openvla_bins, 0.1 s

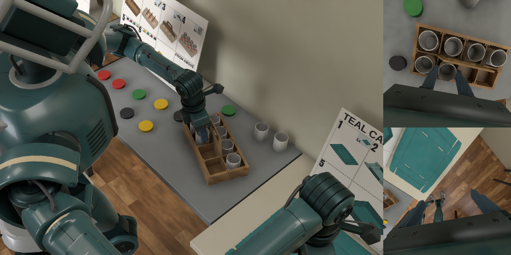R 196 246 843, -1 69 73, 8 73 -68, 110. L 31 14 1438, 18 63 76, 32 69 -65, 41. Base. Camera 1124, 1 -69 -73

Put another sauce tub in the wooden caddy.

128 128 128 128 128 128 255 128 129 129 128 128 128 86 128 128 128
